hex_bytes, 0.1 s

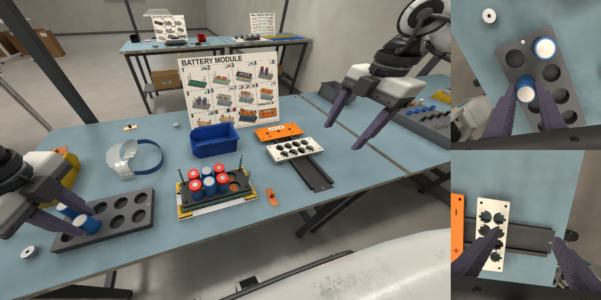R 339 276 340, 0 100 0, 28 0 -96, 92. L -329 357 125, -1 100 0, -2 0 100, 31. Base. Camera 426, 0 71 70, 100 0 0

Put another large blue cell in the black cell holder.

8008008008008008004888028017F3800800800D57800800800
